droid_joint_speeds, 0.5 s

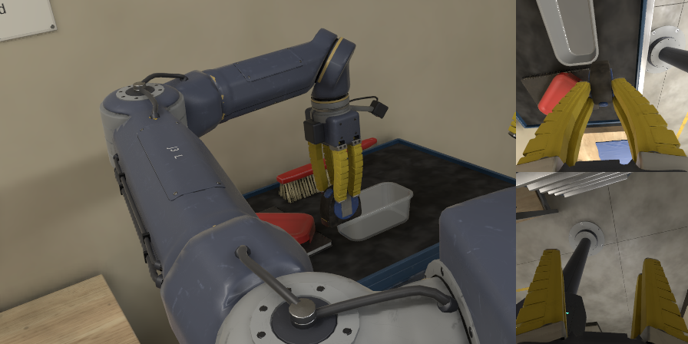R joints 107 33 -74 120 -113 131 -145, 429 -124 1255, 0 0 -100, 16 -99 0, 110. L joints 98 27 -96 80 -118 108 -43, 682 155 1093, 1 0 -100, -88 -48 -1, 29. Camera -229 235 1541, 92 6 -39, 0 -99 -14

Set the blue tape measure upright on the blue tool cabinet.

[0.00, 0.00, 0.00, 0.00, 0.00, 0.00, 0.00, 0.00, -0.18, 0.26, 0.04, 0.43, -0.13, -0.11, 0.22, 0.87]
